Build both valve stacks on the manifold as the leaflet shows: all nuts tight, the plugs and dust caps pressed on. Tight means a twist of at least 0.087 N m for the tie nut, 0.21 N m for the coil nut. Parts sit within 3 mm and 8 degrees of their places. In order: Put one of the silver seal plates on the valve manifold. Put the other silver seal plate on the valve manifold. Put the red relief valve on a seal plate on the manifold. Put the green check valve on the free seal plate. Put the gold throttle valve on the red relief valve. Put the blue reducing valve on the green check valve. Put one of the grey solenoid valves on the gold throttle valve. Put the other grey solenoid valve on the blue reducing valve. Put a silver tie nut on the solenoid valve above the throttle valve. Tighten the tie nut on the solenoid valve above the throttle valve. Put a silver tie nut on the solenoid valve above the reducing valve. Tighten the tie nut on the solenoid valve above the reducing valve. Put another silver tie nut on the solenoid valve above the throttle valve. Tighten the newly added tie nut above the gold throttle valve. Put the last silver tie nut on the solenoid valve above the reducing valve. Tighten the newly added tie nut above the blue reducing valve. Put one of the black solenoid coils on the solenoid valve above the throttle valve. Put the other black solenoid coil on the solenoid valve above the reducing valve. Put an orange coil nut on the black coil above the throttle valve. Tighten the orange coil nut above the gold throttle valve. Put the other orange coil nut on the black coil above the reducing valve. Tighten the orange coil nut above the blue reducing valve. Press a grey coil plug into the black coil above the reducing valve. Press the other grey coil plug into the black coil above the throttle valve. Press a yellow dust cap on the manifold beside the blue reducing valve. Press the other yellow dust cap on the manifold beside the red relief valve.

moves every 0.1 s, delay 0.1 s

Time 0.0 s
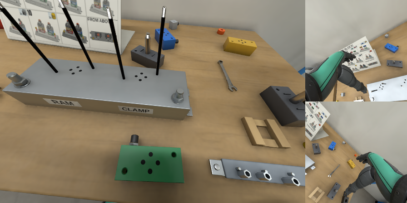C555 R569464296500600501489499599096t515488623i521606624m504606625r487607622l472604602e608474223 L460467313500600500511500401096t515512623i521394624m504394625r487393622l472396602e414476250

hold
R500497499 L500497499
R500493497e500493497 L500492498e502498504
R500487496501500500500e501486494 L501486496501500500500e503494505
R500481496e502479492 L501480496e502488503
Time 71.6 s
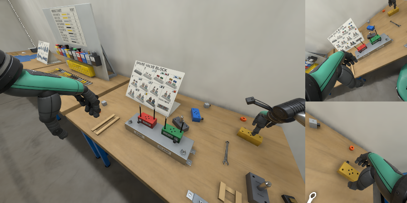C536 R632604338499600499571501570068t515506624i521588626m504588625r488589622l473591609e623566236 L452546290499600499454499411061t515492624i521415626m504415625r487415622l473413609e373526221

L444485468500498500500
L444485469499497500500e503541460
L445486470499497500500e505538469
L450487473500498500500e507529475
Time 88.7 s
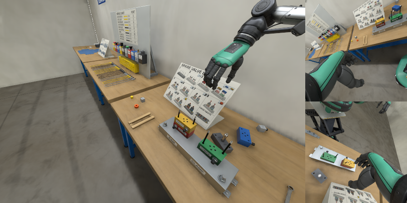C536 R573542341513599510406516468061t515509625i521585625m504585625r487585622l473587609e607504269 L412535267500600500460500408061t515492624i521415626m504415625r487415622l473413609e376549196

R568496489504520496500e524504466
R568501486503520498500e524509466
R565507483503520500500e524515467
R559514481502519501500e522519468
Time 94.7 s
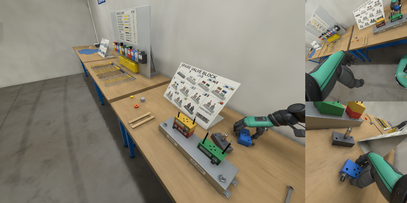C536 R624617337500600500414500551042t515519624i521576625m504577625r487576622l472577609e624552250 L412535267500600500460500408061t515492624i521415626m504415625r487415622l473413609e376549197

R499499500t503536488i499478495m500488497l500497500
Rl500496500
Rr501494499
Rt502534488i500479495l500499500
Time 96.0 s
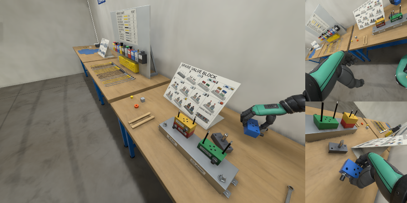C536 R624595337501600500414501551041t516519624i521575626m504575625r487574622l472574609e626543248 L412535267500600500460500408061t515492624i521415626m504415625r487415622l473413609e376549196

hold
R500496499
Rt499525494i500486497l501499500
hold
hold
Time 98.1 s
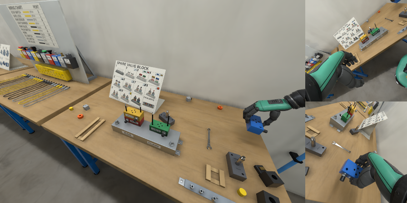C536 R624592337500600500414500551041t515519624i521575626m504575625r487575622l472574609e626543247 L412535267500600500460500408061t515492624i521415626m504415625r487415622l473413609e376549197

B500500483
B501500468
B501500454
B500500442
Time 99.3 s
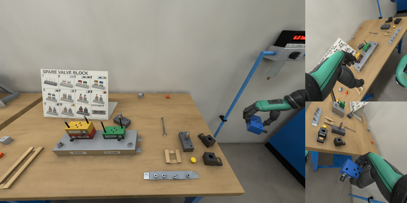C536 R624592337500600500414500551041t515519624i521575626m504575625r487575622l472575609e626543245 L412535267500600500460500408061t515492624i521415626m504415625r487415622l473413609e375549198

B500500474
hold
hold
hold
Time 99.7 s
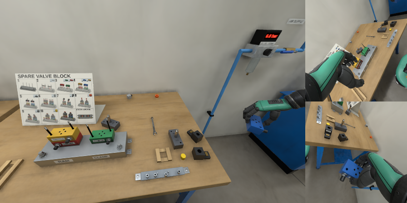C536 R624592337500600500414500551041t515519624i521575626m504575625r487575622l472575609e626543248 L412535267500600500460500408061t515492624i521415626m504415625r487415622l473413609e376549196

Ri499487497m501493498r501497500l501499500
hold
hold
R500497500r500496499 L500499499
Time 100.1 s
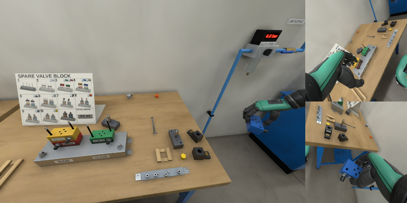C536 R624592337500600500414500551041t515519624i521575625m504575625r488575622l473574609e626543248 L412535267500600500460500408061t515492624i521415626m504415625r487415622l473413609e376549196

R499491499t500526493i500486497e500498499 L500494499e502487488
R499483499501500500500l499500500e499494499 L500486498e504471478
R500474499e497490500 L500478497501500500500e505459474
R501470499e496490502 L500472497e505455476
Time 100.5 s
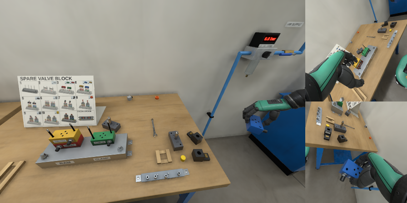C535 R623592339500600501414500551041t515519624i521575625m504575625r487575622l472575609e625547249 L412535269500600500460500408061t515492624i521415626m504415625r487415622l473413609e377545192

R499470499e495492503 L499472499e504457482
R499473500e495492503 L499474501e503460487
R499476501e495491504 L499478501e503465488
R499479500e494492504 L499481500e504467488
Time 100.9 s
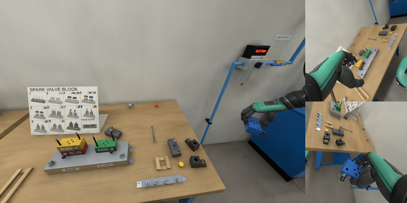C533 R623592343500600501414500551041t515519624i521575625m504575625r487575622l472575609e623554255 L411535273500600500460500408061t515492624i521415626m504415625r487415622l473413609e377539190

R499481500e493492505 L500482500500500499500e505465486
R499485499e492493505 L500487500e506465484
R500493500e494500505 Le506476486
R500499500499500499500 L499499500500500500500
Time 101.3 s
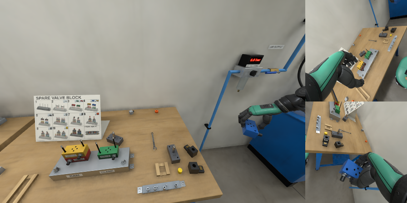C531 R623595347500600501414500551041t515519624i521575625m504575625r487575622l472575609e619561260 L411539277501600500460501408061t515492624i521415626m504415625r487415622l473413609e379535187

R499501500
Rl501499500
hold
R497497499
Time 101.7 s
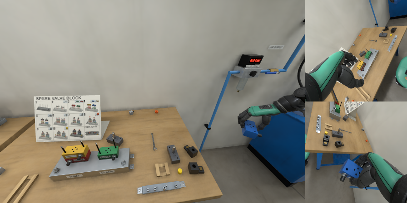C532 R622596346501600499414501551041t515519624i521575625m504575625r487575622l473575609e619561260 L411538276500600500460500408061t515492624i521415626m504415625r487415622l473413609e380534186

R487497498501501500500
R473497497500504500500
R457496496500506500500 L499500500
R443495495500508501500
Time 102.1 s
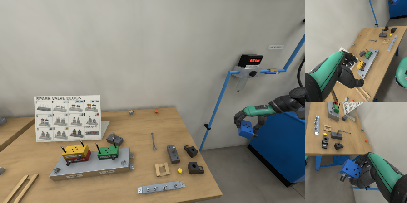C532 R612595346501600499417501555041t515519624i521575625m504575625r487575622l473575609e621562255 L410538276500600500460500408061t515492624i521415626m504415625r487415622l473413609e379534187

R435495495501509501500
R433495494501509501500
R433496494500509501500
R432496495500509501500
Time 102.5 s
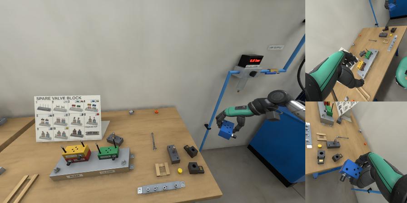C532 R589594344501600500423501564041t515519624i521575625m504575625r487575622l473575609e622563250 L410539277500600500460500408061t515492624i521415626m504415625r487415622l473413609e380534187

R432495496501510501500
R432495495501510500500
R432495495501509500500
R432495495501509501500
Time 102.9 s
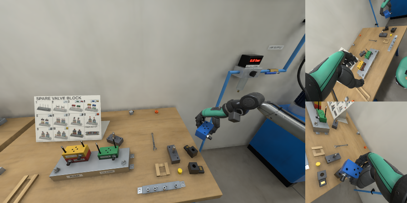C532 R557594341501600500434501575041t515519624i521575625m504575625r487575622l473575609e618568257 L410538277500600500460500408061t515492624i521415626m504415625r487415622l473413609e379534187

R432495495501509501500
R433495495501509501500
R433495495500509500500
R433495495500509500500t501526493m500493498r501496499l499500500
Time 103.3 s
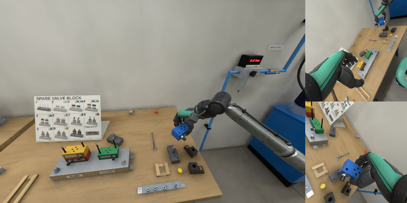C532 R529593340501600500445501583041t515519624i521575625m504575625r487575622l473575609e604578271 L410538277500600500460500408061t515492624i521415626m504415625r487415622l473413609e379534187

R432495495501509500500
R432496494501510500500
R433496494501509500500
R433496494501509501500
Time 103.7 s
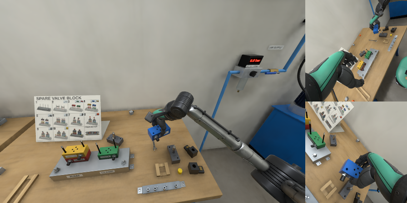C532 R501592338501600500457500590041t515519624i521575625m504575625r488575622l472575609e581583285 L410538277500600500460500408061t515492624i521415626m504415625r487415622l473413609e380534187

R433496494501509501500t501526493l501498500
R433496494500509500500e438493518
R433496494500509500500e445478521
R434496495501509500500e448469519
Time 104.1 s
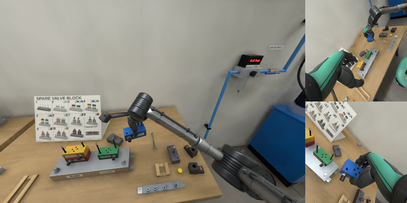C532 R473591335501600500469501595041t515519624i521575625m504575625r488575622l473574609e556579294 L410538276500600500460500408061t515492624i521415626m504415625r487415622l473413609e380534187

R435496496501509500500e443471510
R435496495500509501500e442469504
R441500495500508501500e450464503
R453503496501507501500e461464501
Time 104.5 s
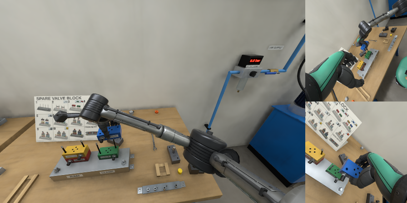C532 R446590333501600500482500598041t515519624i521575625m504575625r488575621l473574609e532565297 L410539277500600500460500408061t515492624i521415626m504415625r487415622l473413609e380534187

R474509499e479475501
R491512500500502501500e495487502
R501510501e503496502
hold
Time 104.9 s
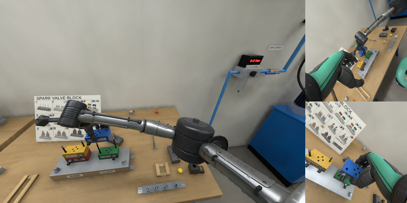C532 R439595333501600501486499599041t516519624i521575625m504575625r488575621l473574609e527558297 L410538276501600500460500408061t515492624i521415626m504415625r487415622l473413609e380534187

hold
hold
Rl499499500
hold
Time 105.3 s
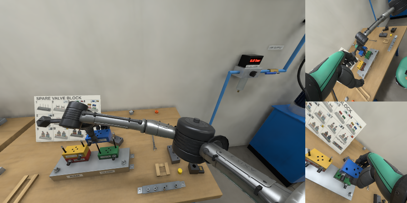C532 R439595333500600501486499599041t516519624i521575625m504575625r488575621l472574609e527558297 L410539277501600500460500408061t515492624i521415626m504415625r487415622l473413609e380534187

R502498500
R503498499
R502498499
hold
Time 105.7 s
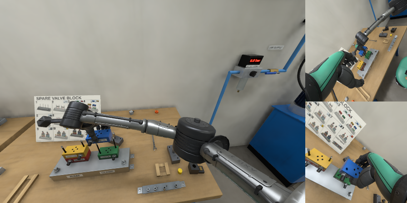C532 R439595333500600501486500599041t516519624i521575625m504575625r488575621l472574609e528559297 L410538277501600500460500408061t515492624i521415626m504415625r487415622l473413609e380534187

hold
R504502502499500500500
R508505505498500501500e509498504
R509505506498500501500e510496505
R506503504498500501500e507495504
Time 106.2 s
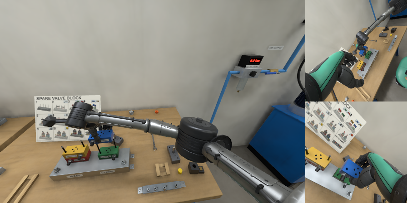C532 R442597335499600499486501599041t516519624i521575625m504575625r488575621l472574609e530558299 L410539277501600500460500408061t515492624i521415626m504415625r487415622l473413609e380534187

R503501502e503497502
Re501498501
hold
hold
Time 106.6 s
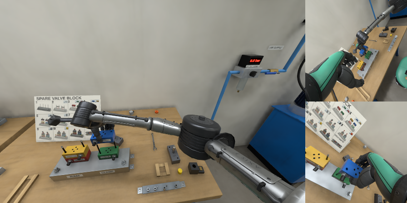C532 R442598335499600497486502599041t516519624i521575625m504575625r488575621l472574609e531558299 L410539277501600500460500408061t515492624i521415626m504415625r487415622l473413609e380534187

hold
R501498499
R501499499500500499500e500494502
R501500499e500491502
R500500500t500526493i500487497r500497500l501499500e501492502
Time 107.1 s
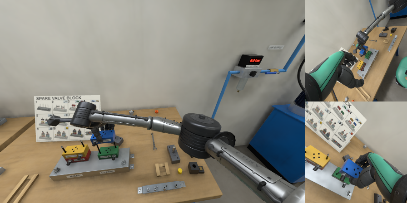C532 R443598335500600497486503599041t516519624i521575625m504575625r488575621l472574609e531556300 L410538276501600500460500408061t515492624i521415626m504415625r487415622l473413609e380534187

R500501500e501493502
R501503500e501495502
R501502500e501494501
R501502500e501495501
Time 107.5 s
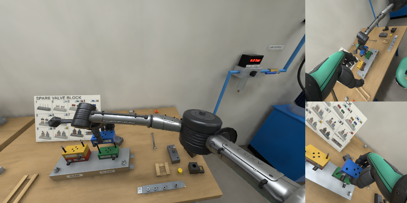C532 R442600335500600497486503599041t516519624i521575625m504575625r488575622l472574609e532554300 L410538276501600500460500408061t515492624i521415626m504415625r487415622l473413609e380534187

R501502500e501497501
Re500498501
Rt499527493i500486497r500496499
hold
